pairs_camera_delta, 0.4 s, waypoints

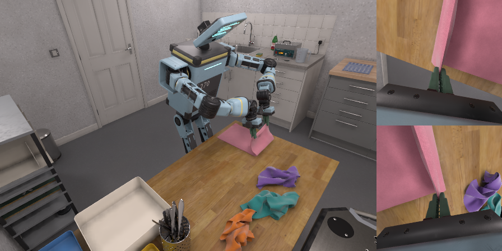R 417 69 1299, 25 91 34, 67 9 -74, 4. L 542 -12 1415, 24 91 34, -67 -9 74, 4. Base. Camera 1651, -4 -84 -54

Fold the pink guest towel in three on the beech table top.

R: position x=-32 y=+7 z=+42 rotation rx=-3.1 ry=+2.1 rz=-2.9 grip=-4 | L: position x=-32 y=+9 z=+45 rotation rx=-3.2 ry=+1.9 rz=-2.6 grip=-4 | base forward=+0 left=+0 turn_left=+0.0
